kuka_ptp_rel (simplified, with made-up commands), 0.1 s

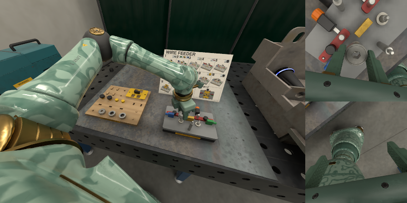R joints 135 50 -88 123 -98 126 -147, 335 -195 333, 0 0 -100, 0 -100 0, 110. L joints 114 33 -112 110 111 -74 -123, 484 107 111, 16 -13 -98, -64 -77 0, 38. Torso joints 305. Base. Head 35 44. Camera 147 47 494, 59 41 -70, 57 -82 0

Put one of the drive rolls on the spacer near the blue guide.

L: PTP_REL {A1 -0.52, A2 0.17, A3 -0.35, A4 0.76, A5 -2.23, A6 1.03, A7 2.12}
L: GRIP(28.9)
